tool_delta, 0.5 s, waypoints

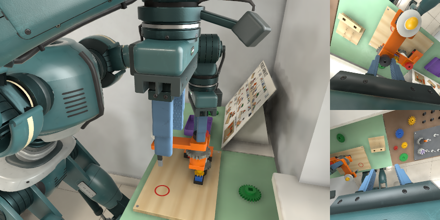R 6 158 269, 0 100 0, -26 0 -96, 54. L 85 306 517, 0 100 0, -5 0 100, 30. Base. Camera 1253, 0 42 91, 100 0 0

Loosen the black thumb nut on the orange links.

R500500500 L501499500499500382492 B500500500
